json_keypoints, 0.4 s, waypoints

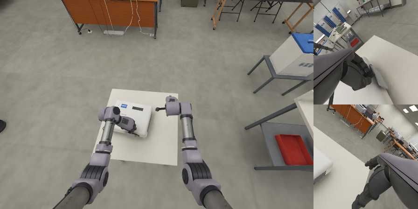R 623 -38 184, 0 -1 -100, 100 0 0, 96, tips 15 -12 123, 26 105 124, 5 106 125, -16 106 122, -40 102 103. L 452 214 123, 0 0 -100, 12 99 0, 12, tips 15 -35 124, 22 -61 125, 5 -61 125, -12 -56 122, -30 -57 109. Camera 224 6 975, 46 4 -89, 9 -100 0
{"right": {"points": [622.7, -36.5, 303.7, 565.0, -37.3, 183.6, 681.0, -37.8, 183.8], "thumb": [15.0, -12.0, 123.1], "index": [25.9, 105.4, 124.4], "middle": [5.0, 106.3, 125.3], "ring": [-16.1, 106.2, 121.7], "little": [-39.7, 102.0, 103.2]}, "left": {"points": [452.1, 214.4, 242.5, 454.0, 230.0, 122.5, 450.3, 198.6, 122.5], "thumb": [15.1, -34.7, 123.7], "index": [21.7, -61.1, 125.3], "middle": [5.0, -61.5, 125.2], "ring": [-11.6, -56.4, 121.8], "little": [-30.2, -57.4, 109.3]}}

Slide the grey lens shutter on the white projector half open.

{"right": {"points": [622.9, -36.4, 303.7, 565.1, -37.2, 183.6, 681.1, -37.7, 183.9]}, "left": {"points": [452.3, 218.1, 243.8, 453.7, 228.0, 123.8, 451.4, 208.1, 123.8], "thumb": [15.5, -38.0, 123.0], "index": [21.7, -59.4, 124.8], "middle": [5.0, -60.8, 125.0], "ring": [-12.1, -57.0, 121.8], "little": [-30.4, -58.0, 109.3]}}
